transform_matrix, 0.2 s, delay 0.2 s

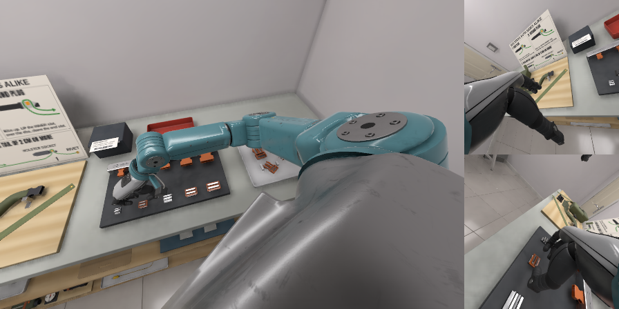R 457 -25 36, 0 0 -100, 54 84 0, 25, tips 16 19 106, 16 74 108, 6 44 74. L 462 226 227, 0 0 -100, -100 0 0, 96, tips 15 12 123, 21 -106 124, 4 -106 125. Base. Head -49 52. Camera 110 -57 529, 41 -47 -78, -75 -66 0
right matrix: -0.843 0.538 0.000 0.457 0.538 0.843 0.003 -0.025 0.002 0.003 -1.000 0.036; gripper: 0.025; thumb: 0.016 0.019 0.106; index: 0.016 0.074 0.108; middle: 0.006 0.044 0.074
left matrix: 0.000 -1.000 0.000 0.462 -1.000 0.000 0.000 0.226 0.000 0.000 -1.000 0.227; gripper: 0.096; thumb: 0.015 0.012 0.123; index: 0.021 -0.106 0.124; middle: 0.004 -0.106 0.125
base: 0.000 0.000 0.000
head: -0.850 0.899

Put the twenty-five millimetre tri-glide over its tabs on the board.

right matrix: -0.780 0.625 0.001 0.441 0.625 0.780 0.002 -0.064 0.000 0.003 -1.000 0.054; gripper: 0.020; thumb: 0.016 0.023 0.106; index: 0.017 0.070 0.107; middle: 0.006 0.043 0.074
